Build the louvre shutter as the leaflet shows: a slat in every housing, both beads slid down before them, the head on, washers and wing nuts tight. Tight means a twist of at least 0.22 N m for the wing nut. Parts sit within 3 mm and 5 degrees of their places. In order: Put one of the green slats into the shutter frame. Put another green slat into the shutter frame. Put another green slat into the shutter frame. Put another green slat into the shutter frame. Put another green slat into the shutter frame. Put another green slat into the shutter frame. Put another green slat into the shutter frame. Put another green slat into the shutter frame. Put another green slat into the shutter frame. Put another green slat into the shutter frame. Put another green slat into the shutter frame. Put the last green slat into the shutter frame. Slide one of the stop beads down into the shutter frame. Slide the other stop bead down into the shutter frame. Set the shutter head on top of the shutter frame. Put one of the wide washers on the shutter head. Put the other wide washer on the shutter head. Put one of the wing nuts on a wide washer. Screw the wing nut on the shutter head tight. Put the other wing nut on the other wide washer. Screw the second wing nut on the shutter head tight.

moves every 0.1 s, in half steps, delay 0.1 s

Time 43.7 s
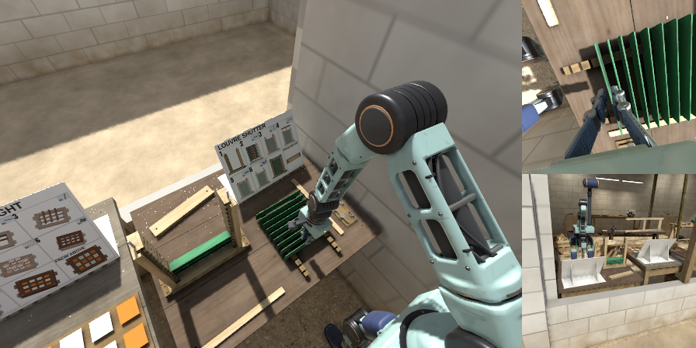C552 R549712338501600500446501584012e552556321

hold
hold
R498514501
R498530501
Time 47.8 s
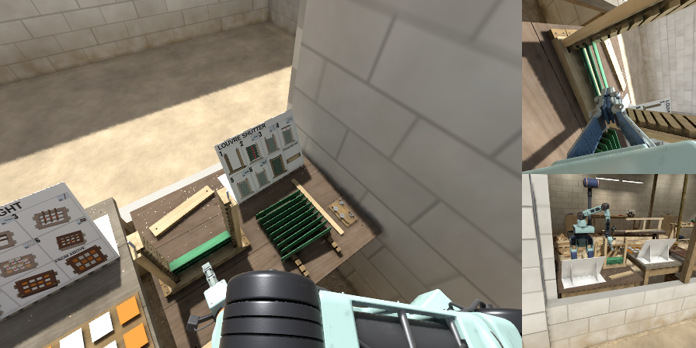C552 R461688303455552573471415544000e503565254

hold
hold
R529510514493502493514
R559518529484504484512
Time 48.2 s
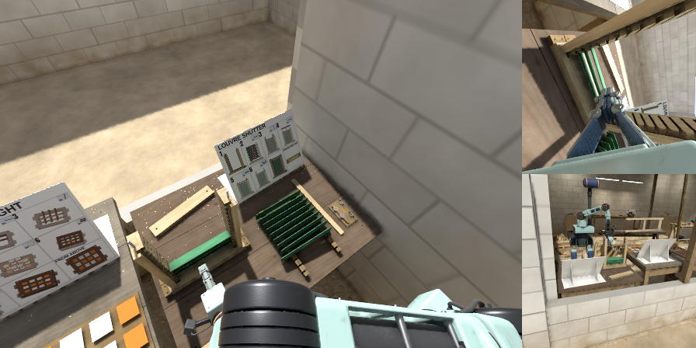C552 R460688303454551573473414543000e503566253

R579524540478504479500
R585524541477504477500
R590526542475506474500
R596526543473506475500
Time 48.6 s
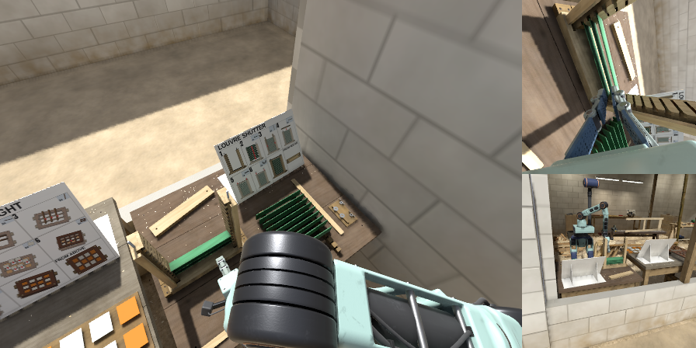C552 R475692310464566566463425555012e507559264

R597526545473506475500
R600526545473506475500
R599526544471506476500
R597522542472504478500
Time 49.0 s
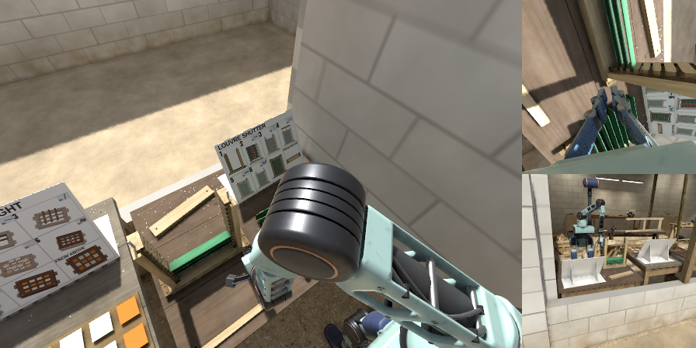C552 R496698319480583552454446570012e515553279

R602522541471504479500
R598520536470504482500
R601518537470504482500
R601518537470504482500
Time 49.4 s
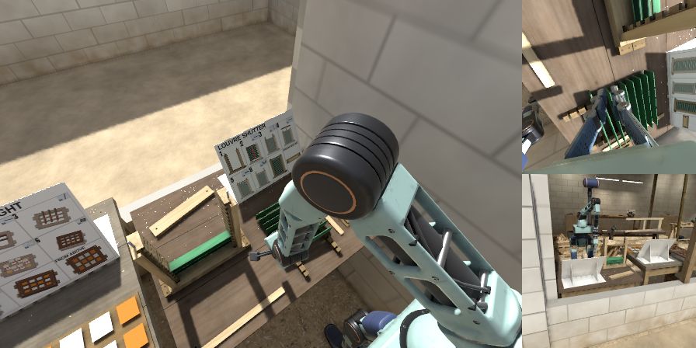C552 R518703327494594533450469581012e526550295

R601516537471504483500
R596518533473502485500
R575526523478502489500
R546532514485502493500
